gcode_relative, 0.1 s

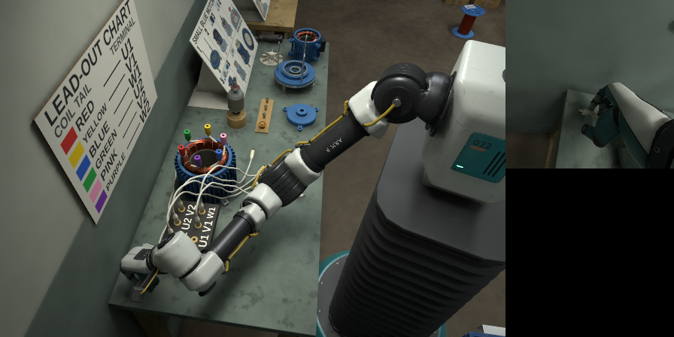R 461 -595 25, 15 -5 -99, -6 -100 4, 1, tips 18 34 106, 19 56 108, 7 44 64, -10 43 57, -22 41 52. Base. Camera 686 -185 911, -58 -28 -77, -43 90 0

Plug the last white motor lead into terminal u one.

G91 G1 X1.5 Y1.1 Z10.7 A-1.0 B1.2 C1.2 S0.0
M100 (thumb) 1.0 4.0 -3.0
M100 (index) 1.0 -3.1 -3.0
M100 (middle) 0.0 1.0 -1.0
